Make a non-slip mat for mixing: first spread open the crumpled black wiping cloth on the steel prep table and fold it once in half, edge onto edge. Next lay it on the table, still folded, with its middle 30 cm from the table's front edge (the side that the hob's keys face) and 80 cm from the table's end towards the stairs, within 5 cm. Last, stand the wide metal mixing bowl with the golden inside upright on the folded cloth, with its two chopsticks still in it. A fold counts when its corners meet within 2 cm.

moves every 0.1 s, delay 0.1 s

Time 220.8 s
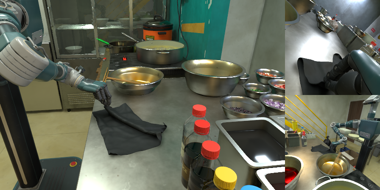C525 R460603443541591490588458479000t516540625i525547625m506549627r490543556l478542551e421538377

hold
R500500488500498501500
R501501475500496502500
R500502466501494502500
R500501467501493502500
R498502468500493502500
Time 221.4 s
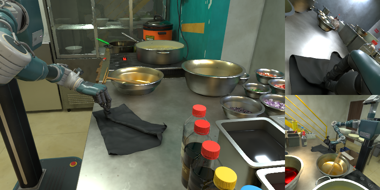C525 R460604435540591492590460484000t516540625i525547625m506549627r490543556l478542551e411532369

R494502471500494502500
R485503476501494501500
R477503483501495500500
R473503496500496499500
R474503509500497499500
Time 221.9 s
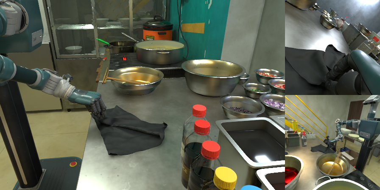C525 R455605421538593497592462493000t516540625i525547625m506549627r490543556l478542551e389523361

R481503522500498499500
R488503529500499499500
R493503533500500498500e530524511
R494503531
R495502521
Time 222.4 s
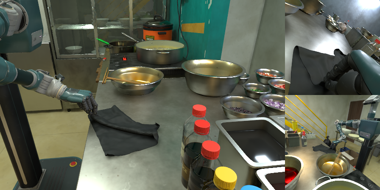C525 R447607431540592498592460496000t516540625i525547625m506549627r490543556l478542551e396529363

hold
hold
hold
hold
R499503503499500501500
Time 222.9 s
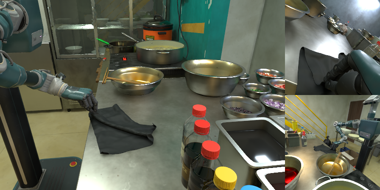C525 R446607436540591498591460496000t516540625i525547625m506549627r490543556l478542551e401534366

R499506505500500503500
R499508506500500505500
R499508505500500505500t505540477m497479486
R498505504t503528485i496491495m499489491r500499502l500499501
Rt500502497i500508500m500508498r500498507l501497503
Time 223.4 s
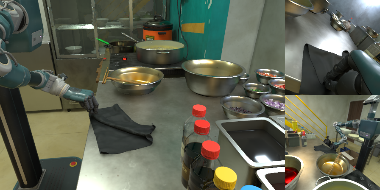C525 R446610438535594498594465496000t516540625i525547625m506549627r490543556l478542551e403535367

Rt499483500i499521501m501521500r500498506l501498507
Rt500478501i500521501m503520500
Rt500479501i499519500m502516500r500500502l500500504
Rt500486500i499508499m500506499r500500502
Rt500494500i499502500m500501500r500500502l500500502
